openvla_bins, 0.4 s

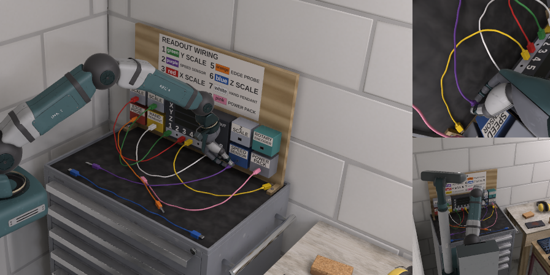R 65 87 2032, 67 73 13, -45 26 86, 2, tips 14 27 126, 19 48 120, 5 40 64. Base. Camera 1118, 6 -87 -48

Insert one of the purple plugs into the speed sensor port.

130 127 130 128 128 128 0 128 128 128 128 128 128 128 128 128 128 128 128
